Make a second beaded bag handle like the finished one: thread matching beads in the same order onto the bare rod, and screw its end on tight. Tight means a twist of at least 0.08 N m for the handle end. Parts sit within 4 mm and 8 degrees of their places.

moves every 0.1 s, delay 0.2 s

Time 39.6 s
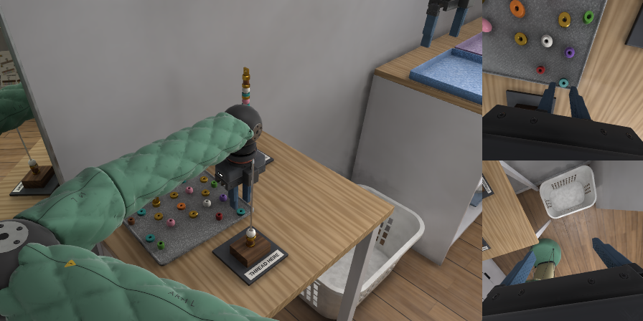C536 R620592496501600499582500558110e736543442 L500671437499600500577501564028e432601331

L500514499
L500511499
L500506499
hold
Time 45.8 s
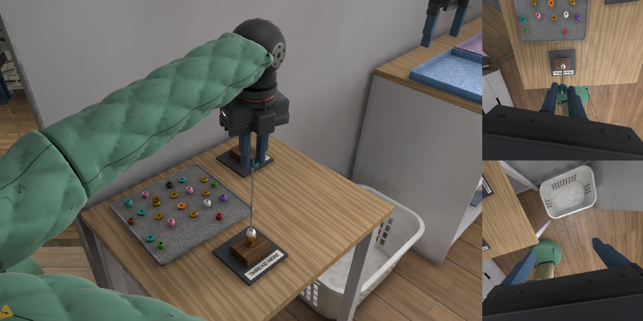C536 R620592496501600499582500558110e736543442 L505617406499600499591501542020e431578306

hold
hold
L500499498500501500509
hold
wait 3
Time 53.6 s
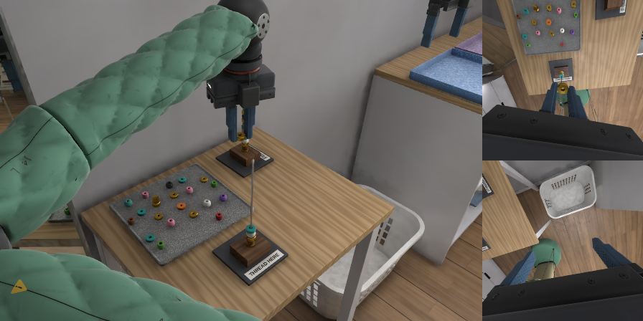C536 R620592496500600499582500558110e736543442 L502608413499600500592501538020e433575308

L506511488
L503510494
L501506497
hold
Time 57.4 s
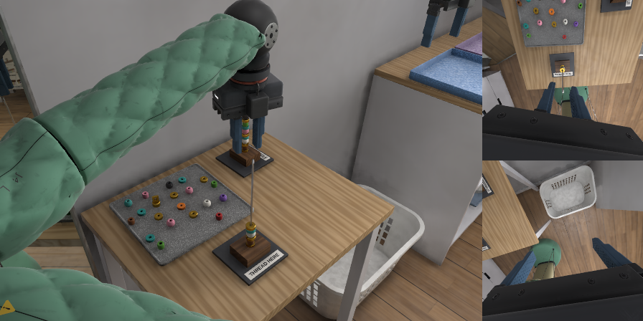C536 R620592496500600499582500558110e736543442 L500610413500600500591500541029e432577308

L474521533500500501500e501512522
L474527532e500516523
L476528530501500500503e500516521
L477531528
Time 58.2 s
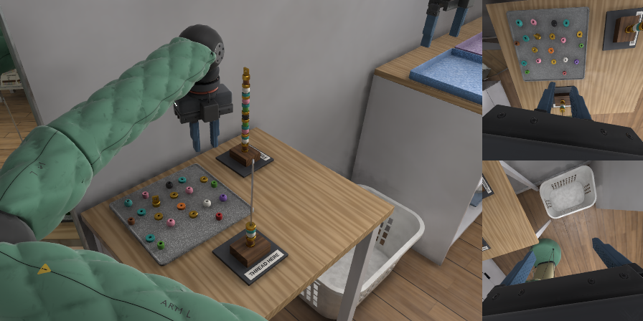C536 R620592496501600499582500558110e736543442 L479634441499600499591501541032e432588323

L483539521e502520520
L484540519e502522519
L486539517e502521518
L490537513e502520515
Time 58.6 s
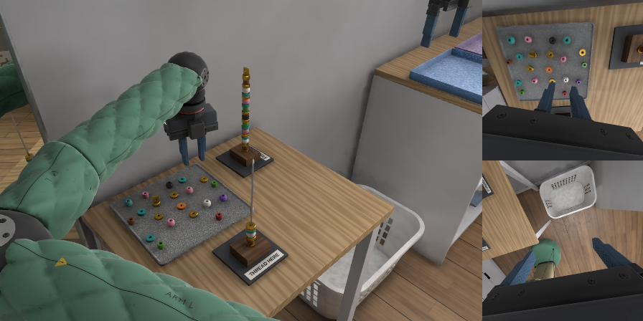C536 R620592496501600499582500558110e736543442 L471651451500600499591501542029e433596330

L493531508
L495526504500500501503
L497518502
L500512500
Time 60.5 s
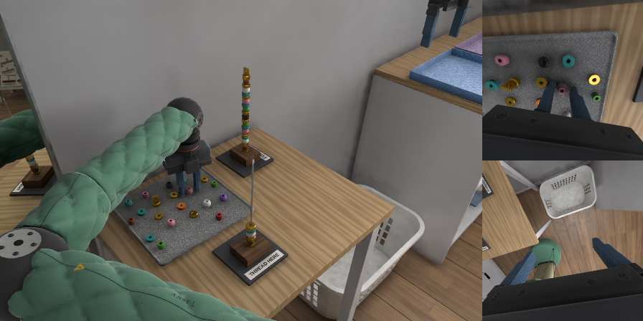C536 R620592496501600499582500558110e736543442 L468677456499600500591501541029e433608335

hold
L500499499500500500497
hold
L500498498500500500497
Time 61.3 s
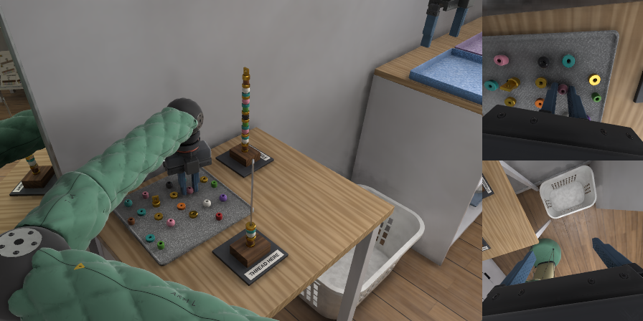C536 R620592496501600499582500558110e736543442 L468677456499600500591501541019e433608335

hold
L500493499
L500486498
L501477497
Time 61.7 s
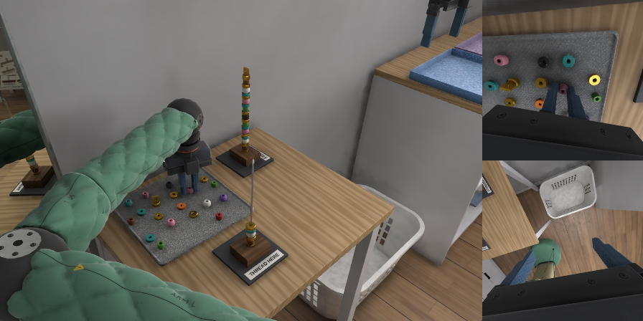C536 R620592496501600499582500558110e736543442 L468677456499600500591501541019e433608334

L503469495
L505461493e502484501
L507456490e502481499
L510454486e501481495
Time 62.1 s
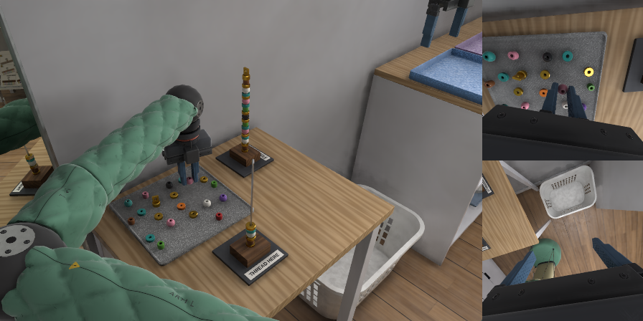C536 R620592496501600499582500558110e736543442 L469664455499600500591501541019e433602333

L512454482e500482493
L513455480e500483493
L514458479e501484493
L515461478e501485492
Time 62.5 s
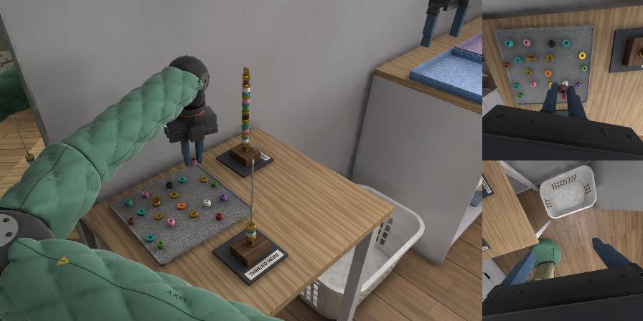C536 R620592496500600499582500558110e736542442 L475643447499600500591501541019e432593327

L517461476e501485491
L518462475e501486491
L520464474e501487492
L521465472e501486491
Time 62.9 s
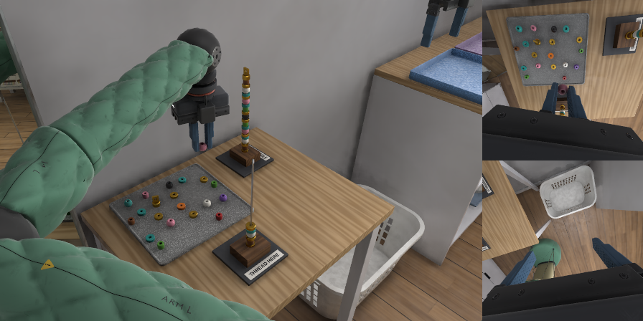C536 R620592496501600499582500558110e736543442 L481629438499600500591501541019e432585321

L522467470e501486489
L523471469499500499500e501489489
L525473468e502489489
L525477466
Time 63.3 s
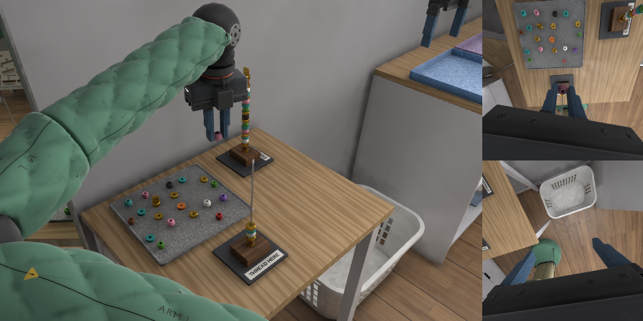C536 R620592496501600499582500558110e736543442 L491615426499600500591501541019e433579315

L524482465
L522490468
L519499472
L514507480
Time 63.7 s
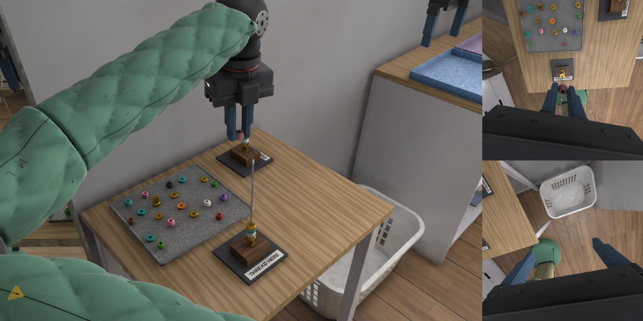C536 R620592496500600499582500558110e736543442 L502608410499600500591501542019e433575308

L509511488e498503498
L504510494
L501505497
L500503498
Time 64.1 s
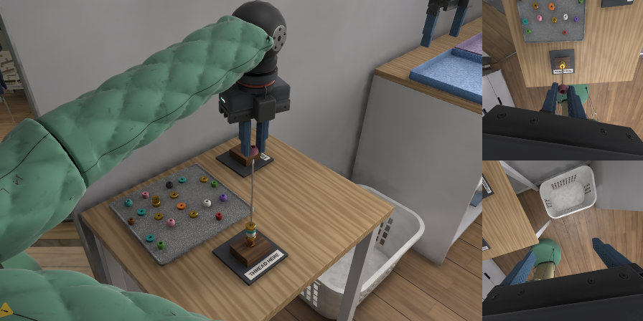C536 R620592496501600499582500558110e736543442 L505611406499600500591501542019e432576305

hold
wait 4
L500500498
L500501498
L500501498
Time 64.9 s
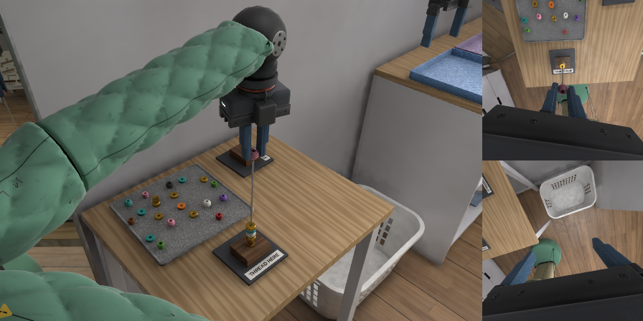C536 R620592496501600499582500558110e736543442 L506612406499600500591501542019e432576305

L500502499
L500503499
L500503498
L499503498
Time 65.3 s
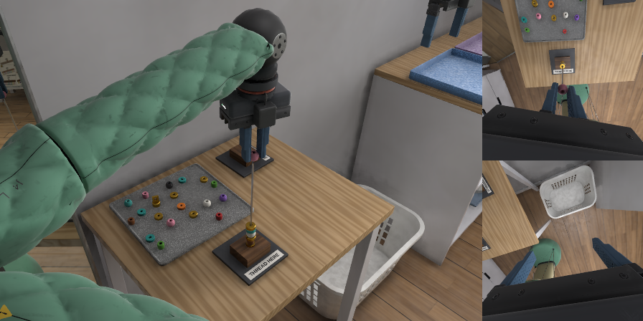C536 R620592496501600499582500558110e736543442 L506614406499600500591501541019e431577305

L499503498
L500502498
L500502499
L500503499
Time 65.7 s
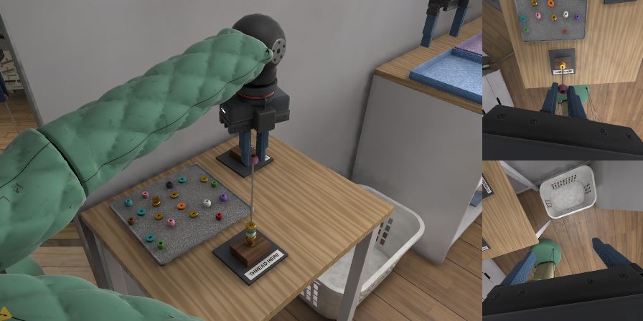C536 R620592496501600499582500558110e736543442 L505616406499600500591501541019e431578305

L500503499
L499503499
L499503498
L500502498
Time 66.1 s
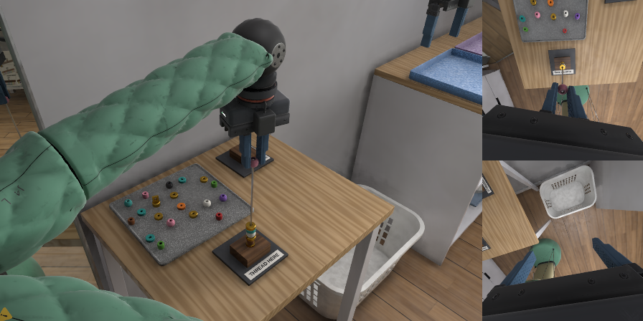C536 R620592496501600499582500558110e736543442 L505617406499600499591501541019e431579305

L500501499
L500500499
hold
hold
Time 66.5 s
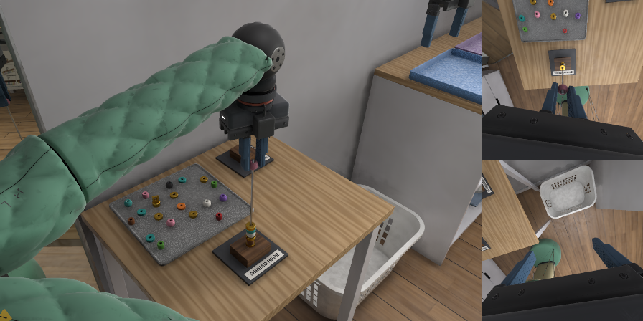C536 R620592496501600499582500558110e736543442 L505618406499600500591501542019e431579305

L500499498500500500509
hold
hold
hold
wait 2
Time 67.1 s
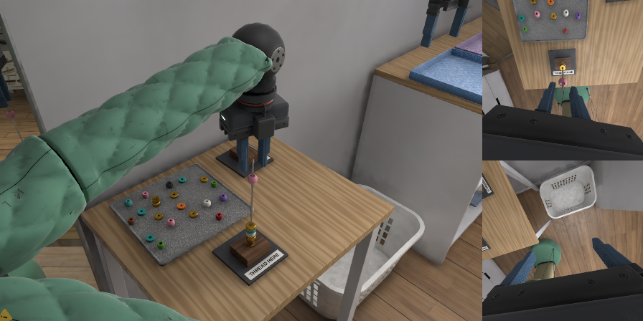C536 R620592496501600499582500558110e736543442 L505619406499600499591501541028e431579305

L500493499
L499486500
L495479506
L489476513
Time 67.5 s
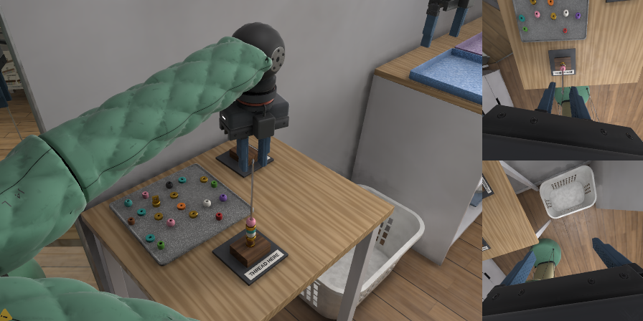C536 R620592496501600499582500558110e736543442 L505617406499600499591501541028e431578305

L482484524500499500500e504494514
L476495533500497500500e504499519
L472507537501496500500e502506522
L472515536501496500500e500510523
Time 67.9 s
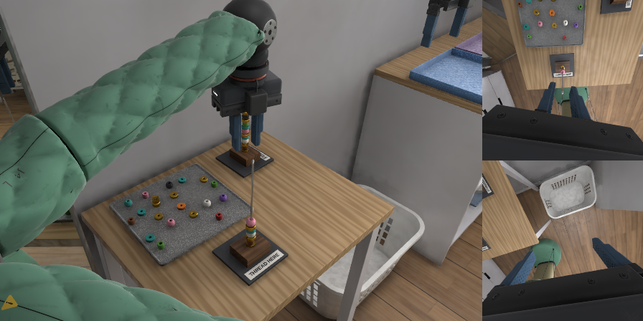C536 R620592496501600499582500558110e736543442 L500610414499600499591501543028e433576310

L473520534501496501500e501512524
L474524533500497501500e501514524
L475527532501497500500e502516524
L476528532501496500500e502516524
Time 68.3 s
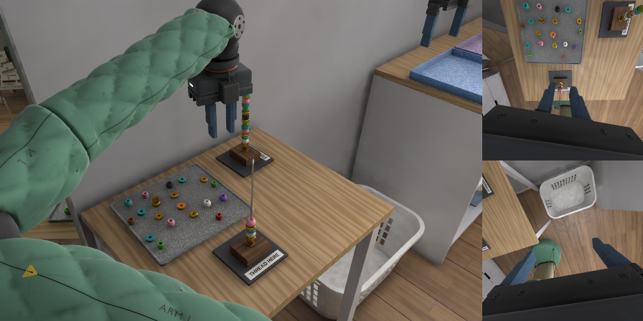C536 R620592496501600499582500558110e736543442 L486618432499600499588501548028e433580319

L476531531501496501500e502517524
L477532531501497501500e503517525
L478534528501497500500e503518524
L479535527501496500500
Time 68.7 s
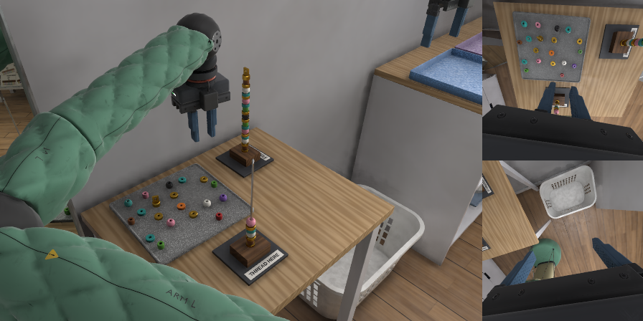C536 R620592496501600499582500558110e736543442 L478630445500600499585501552028e434586327

L480535526501496501500
L482537524500496501500
L483539522500496500500e505521523
L484540520501497500500e505520521
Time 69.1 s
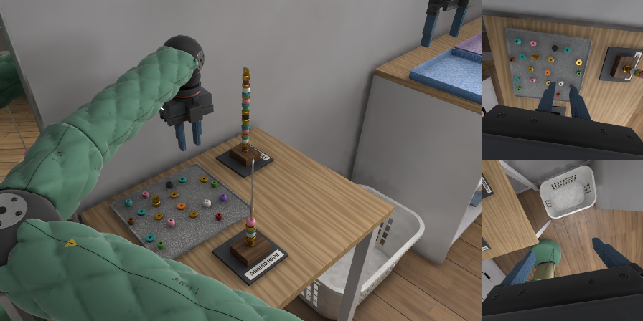C536 R620592496501600499582500558110e736543442 L469645458499600499582501557028e435594336

L488537515501497501500
L491532510501496501500
L496525506501497500500
L498520503501498500500
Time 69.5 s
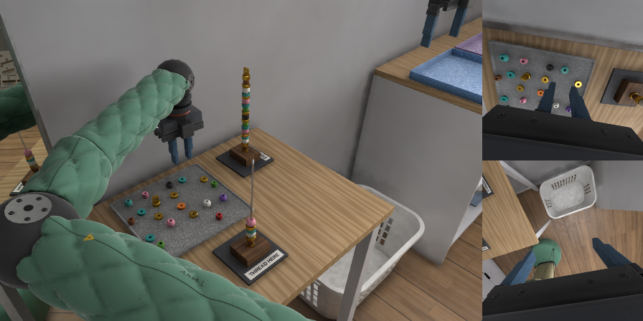C536 R620592496501600499582500558110e736543442 L463662466499600499579501561028e437601342

L499513500
L500506499
L500502499
hold
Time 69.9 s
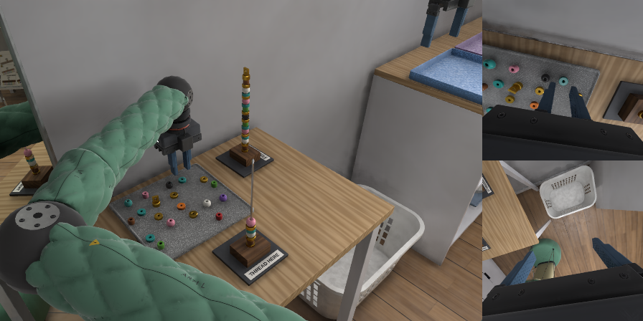C536 R620592496501600499582500558110e736543442 L462670467499600500577501563028e436605343

hold
hold
L501503499
L501509499
L501514499e503507509
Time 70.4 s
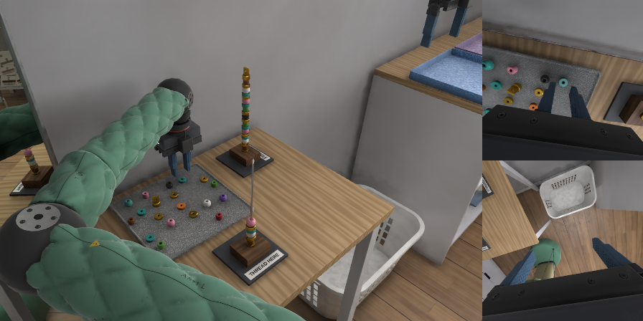C536 R620592496501600499582500558110e736543442 L462671467499600500577501563028e436605343

L500515499
L500510499
L500506499
hold
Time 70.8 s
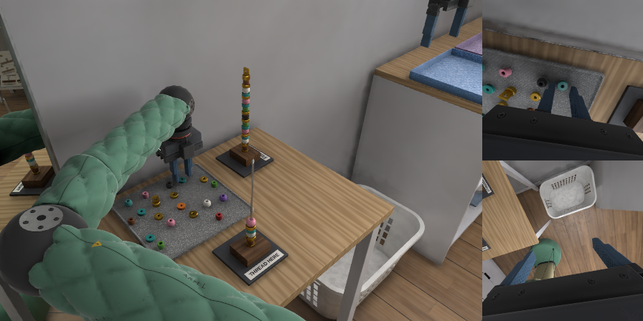C536 R620592496501600499582500558110e736543442 L462677468499600500577501563028e437607343

hold
L500498498500500500497
hold
hold
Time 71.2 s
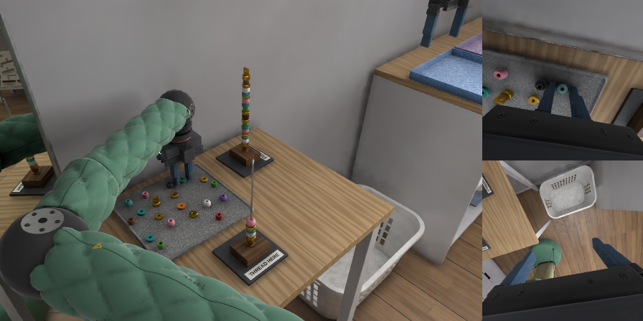C536 R620592496501600499582500558110e736543442 L462678468499600500577501563028e437608344

L500498499500500500497
hold
L500499499500500500497
L500499499
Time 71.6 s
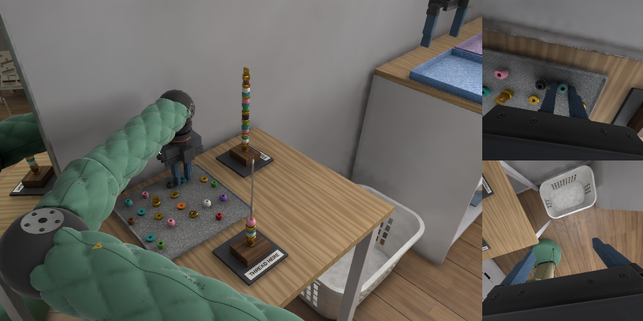C536 R620592496501600499582500558110e736543442 L462678468499600499577501563022e437608344

L500499499500500500497
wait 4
L500493498
L501486498
L502477497
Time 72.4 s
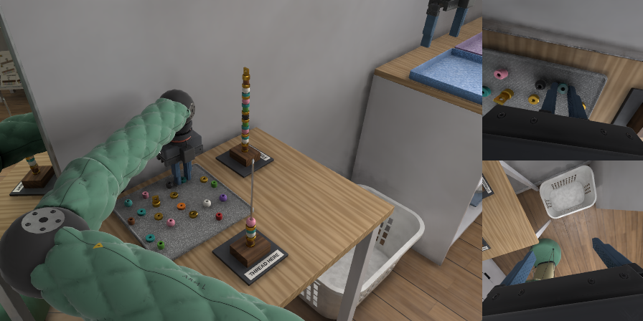C536 R620592496501600499582500558110e736543442 L462677467499600499577501563020e437607344

L503469495
L505462491500501500500e501484498
L508456487500502500500e500480495
L511456483500503500500e499482492
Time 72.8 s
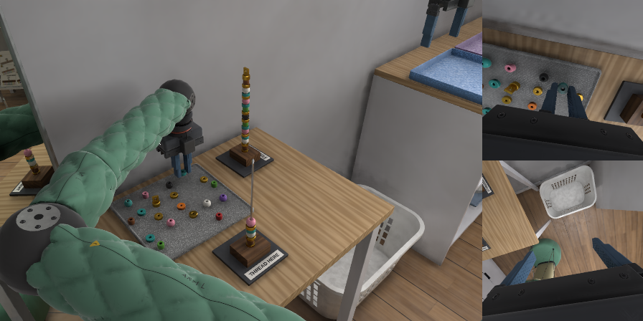C536 R620592496501600499582500558110e736543442 L464665466499600499578501563020e436602341

L513456481500504500500e499483491
L514460478500504499500e499486490
L516460477500503499500e499485490
L517461475500503500500
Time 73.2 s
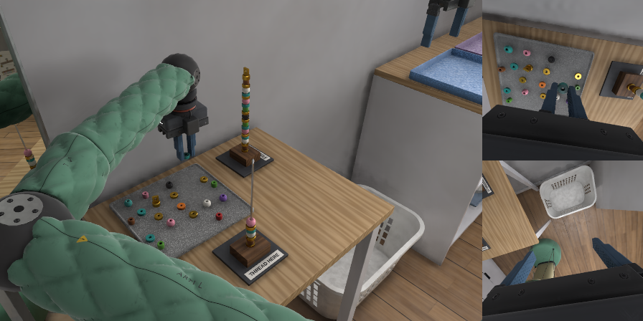C536 R620592496500600499582500558110e736543442 L468649459499600500581501559020e435593335

L517462474500504500500
L518465473499504500500
L519466471499503500500
L520468470500503499500e500486486
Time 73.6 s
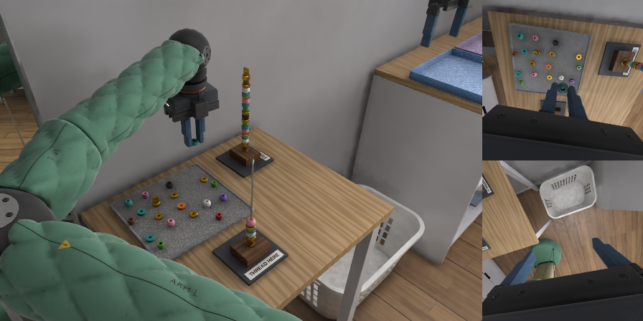C536 R620592496500600499582500558110e736543442 L476633449499600500584501555020e434586328

L520469469500504499500
L521472467500504500500
L524474465499503500500
L524477465499503499500e500491486
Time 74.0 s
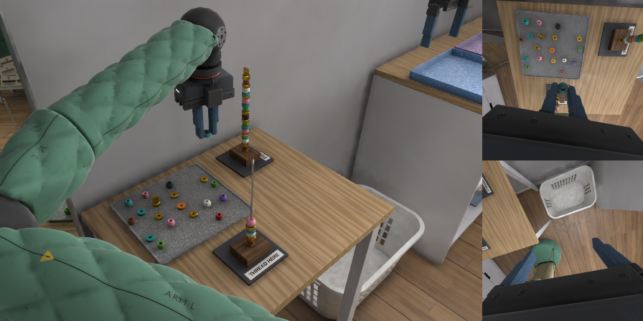C536 R620592496501600499582500558110e736543442 L484619436499600500586501550020e433580319

L525478464500504499500e500491485
L526482463500504500500e499493485
L526486462499503500500e499495486
L522494467499503499500e499499489
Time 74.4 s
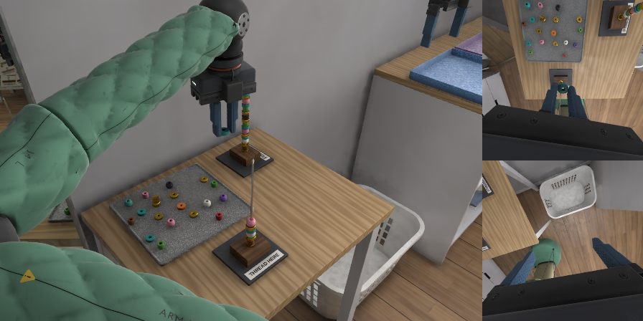C536 R620592496501600499582500558110e736543442 L495610421499600500589501546020e433576311

L518502473500503499500
L513508480
L509512487
L504509493
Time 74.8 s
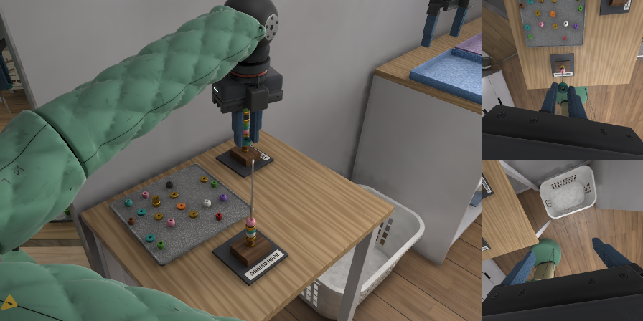C536 R620592496501600499582500558110e736543442 L504610407499600500591501541020e432576305

L501505497
L500502498
hold
hold
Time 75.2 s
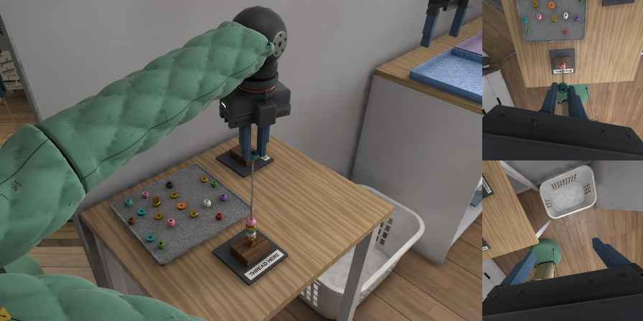C536 R620592496501600499582500558110e736543442 L506613405499600500591501542020e431577305

L500499499
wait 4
L500500498
hold
L500501499
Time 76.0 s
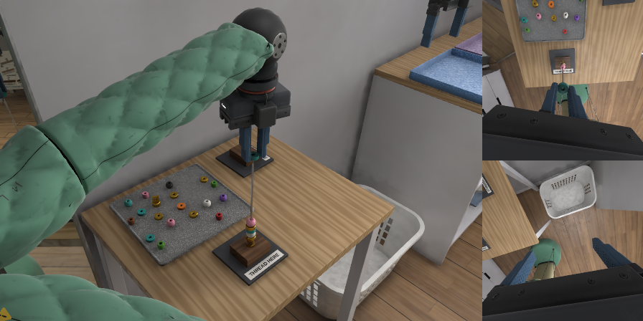C536 R620592496501600499582500558110e736543442 L506613405499600500591501542020e431577305

L500502499
L500503498
L500502498
L500502498
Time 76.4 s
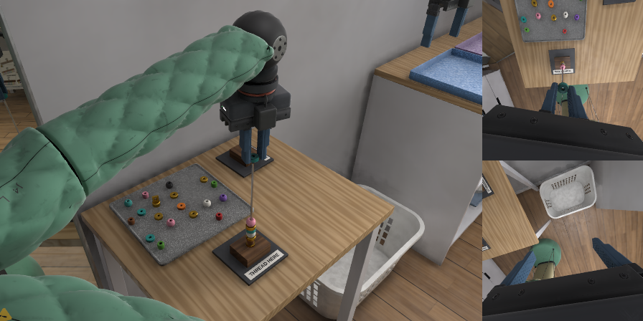C536 R620592496501600499582500558110e736543442 L506614405499600500591501542020e431578305

L500503498
L500503499
L500503499
L500503499
